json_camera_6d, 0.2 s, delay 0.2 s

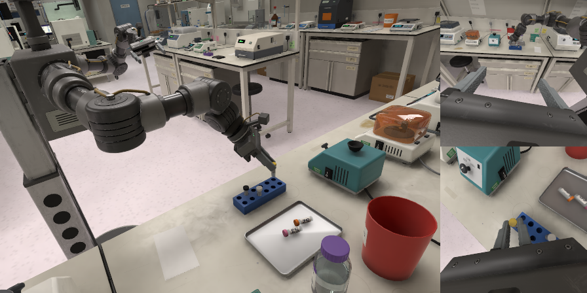R 149 51 764, 69 66 29, -11 50 -86, 16. L -311 -412 1183, 55 63 -55, -83 46 -31, 110. Camera 512, -10 -87 -48
{"right": {"position": [0.149, 0.051, 0.764], "rotation": [0.715, -0.564, -0.412, -0.106, 0.495, -0.862], "gripper": 0.016}, "left": {"position": [-0.311, -0.412, 1.183], "rotation": [-0.061, -0.627, -0.776, -0.833, 0.461, -0.307], "gripper": 0.110}}

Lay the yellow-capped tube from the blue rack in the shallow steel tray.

{"right": {"position": [0.146, 0.030, 0.752], "rotation": [0.716, -0.564, -0.411, -0.106, 0.494, -0.863], "gripper": 0.011}, "left": {"position": [-0.311, -0.412, 1.183], "rotation": [-0.061, -0.627, -0.776, -0.833, 0.461, -0.307], "gripper": 0.110}}
